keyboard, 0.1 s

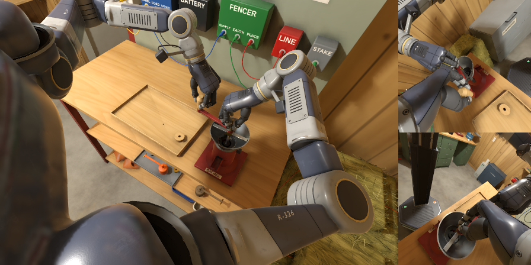R 124 480 378, -2 99 -10, -98 0 18, 0, tips 17 39 124, 22 52 126, 5 55 126, -12 51 122, -28 50 109. L 26 469 468, -7 99 8, -73 -11 68, 14, tips 15 -31 124, 24 -59 125, 6 -61 125, -10 -43 56, -22 -41 51. Base. Camera 732, 4 81 59, 100 -5 0

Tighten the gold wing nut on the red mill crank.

R> a1 w1 e3 L> x14
